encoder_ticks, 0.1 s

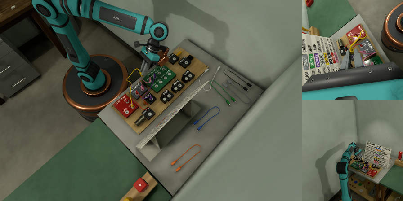R joints -42 -1 104 -38 96 -38, 538 241 197, 20 -64 -74, -96 3 -28, 11. Camera 1059 23 1019, -39 18 -90, 55 84 -7
1575,2034,3233,1618,3139,1615,11

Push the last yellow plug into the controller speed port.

1559,2062,3224,1625,3148,1535,0
